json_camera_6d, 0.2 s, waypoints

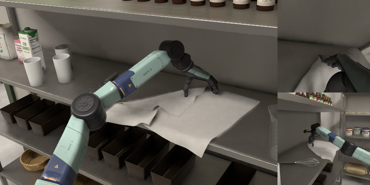R 248 -2 1318, 10 88 46, 97 -18 14, 96, tips 16 -9 122, 21 106 124, 4 106 125, -13 107 122, -28 103 103. Camera 640, -8 -88 -46
{"arm": {"position": [0.248, -0.002, 1.318], "rotation": [-0.208, -0.433, 0.877, 0.973, -0.180, 0.142], "gripper": 0.096, "thumb": [0.016, -0.009, 0.122], "index": [0.021, 0.106, 0.124], "middle": [0.004, 0.106, 0.125], "ring": [-0.013, 0.107, 0.122], "little": [-0.028, 0.103, 0.103]}}

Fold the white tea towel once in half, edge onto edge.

{"arm": {"position": [0.247, 0.005, 1.318], "rotation": [-0.260, -0.431, 0.864, 0.962, -0.189, 0.195], "gripper": 0.096, "thumb": [0.016, -0.008, 0.122], "index": [0.021, 0.106, 0.125], "middle": [0.004, 0.105, 0.125], "ring": [-0.013, 0.107, 0.122], "little": [-0.028, 0.104, 0.102]}}
